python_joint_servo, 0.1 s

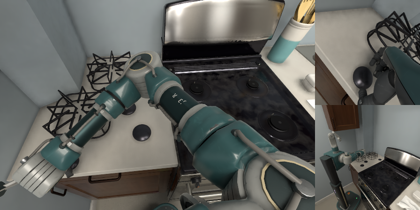R joints 82 5 -106 111 42 -93 115, 420 137 17, 0 0 -100, 100 -5 0, 37, tips 15 11 112, 15 82 113, 6 44 74, -10 40 66, -21 39 59. Torso joints 754. Base. Head -31 52. Camera 118 -39 554, 53 -31 -79, -51 -86 0
arm.servo_j([1.423, 0.081, -1.848, 1.938, 0.730, -1.622, 2.004])
arm.gripper.move(0.037)
arm.move_thumb(0.015, 0.011, 0.112)
arm.move_index(0.015, 0.082, 0.113)
arm.move_middle(0.006, 0.044, 0.074)
arm.move_ring(-0.010, 0.040, 0.066)
arm.move_little(-0.021, 0.039, 0.059)
torso.move(0.754)
base.move(0.000, 0.000, 0.000)
head.move(-0.537, 0.908)

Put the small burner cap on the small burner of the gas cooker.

arm.servo_j([1.397, 0.076, -1.869, 1.918, 0.698, -1.607, 2.010])
